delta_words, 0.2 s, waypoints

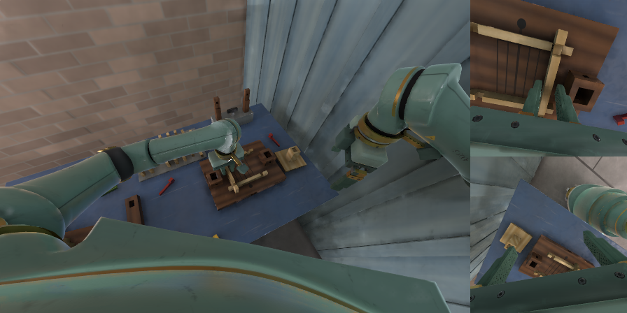R 264 352 201, 0 100 0, -34 0 -94, 110. L -29 532 286, 0 100 0, -91 0 -42, 23. Base. Camera 614, 0 84 55, 100 0 0

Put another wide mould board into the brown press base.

R right 38 near 5 tipaway 0 L left 16 up 23 away 7 tipaway 0 B500500500
